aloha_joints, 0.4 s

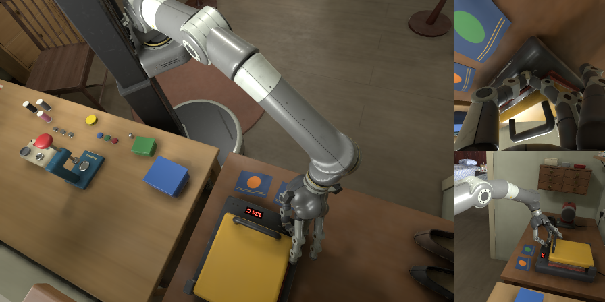R joints 74 69 8 41 -61 84 14, 190 -792 79, -42 -18 -89, -6 -97 22, 3, tips 0 -17 175, 30 97 176, 0 9 177, -30 95 176. Torso joints 725. Camera 77 -901 834, 5 47 -88, 92 -37 -15
[1.286, 1.204, 0.134, 0.712, -1.070, 1.473, 0.238, 0.02, 0.000, -0.017, 0.175, 0.030, 0.097, 0.176, 0.000, 0.009, 0.177, -0.030, 0.095, 0.176, 0.725]

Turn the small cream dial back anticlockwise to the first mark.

[1.255, 1.252, 0.101, 0.629, -1.093, 1.541, 0.226, 0.00, 0.000, 0.000, 0.168, 0.030, 0.097, 0.176, 0.000, -0.015, 0.165, -0.030, 0.095, 0.176, 0.725]
